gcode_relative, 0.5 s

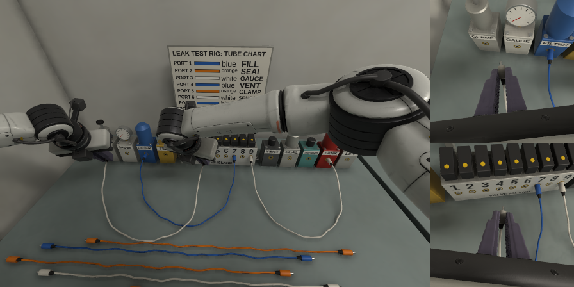R 594 35 102, 52 -18 -84, -31 -95 1, 12. L 608 362 103, 53 13 -84, 22 -98 -1, 11. Base. Head 0 38. Camera 156 0 514, 79 0 -62, 0 -100 0

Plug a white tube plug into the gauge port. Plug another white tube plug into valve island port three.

T1 G91 G1 X30.3 Y17.0 Z-22.1 A0.2 B-0.3 C13.6 S0.1
T2 G91 G1 X27.5 Y-16.1 Z-23.7 A-0.2 B-0.3 C-13.7 S0.1
